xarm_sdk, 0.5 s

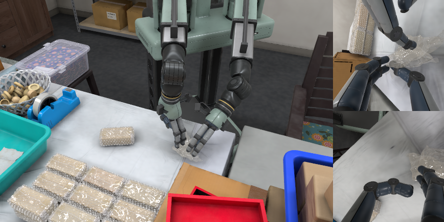R 465 -372 33, -13 -3 -99, 96 24 -13, 28, tips 0 26 100, 12 71 146, -12 71 146. L 588 -332 40, 29 -77 -57, -52 37 -77, 0, tips 0 10 147, 12 -6 147, -12 -4 148. Camera 1093 -623 692, -71 28 -65, 37 93 -1
right.set_servo_cartesian([465.1, -371.5, 33.2, -172.6, -0.2, 103.9])
right.set_gripper_position(190)
right.move_thumb(0.0, 26.0, 99.7)
right.move_index(11.5, 71.5, 145.6)
right.move_middle(-11.5, 71.3, 145.6)
left.set_servo_cartesian([588.5, -332.4, 39.7, -126.6, -17.1, -146.9])
left.set_gripper_position(0)
left.move_thumb(0.0, 10.0, 146.7)
left.move_index(11.5, -6.2, 147.3)
left.move_middle(-11.5, -4.4, 148.3)

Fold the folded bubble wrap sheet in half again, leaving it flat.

right.set_servo_cartesian([464.3, -371.9, 27.0, -170.4, -0.2, 103.8])
right.set_gripper_position(175)
right.move_index(11.5, 69.1, 146.6)
right.move_middle(-11.5, 69.2, 146.5)
left.set_servo_cartesian([595.6, -344.9, 38.1, -130.9, -20.6, -149.5])
left.move_thumb(0.0, -5.2, 139.8)
left.move_index(11.5, 3.2, 143.0)
left.move_middle(-11.5, 8.3, 142.5)
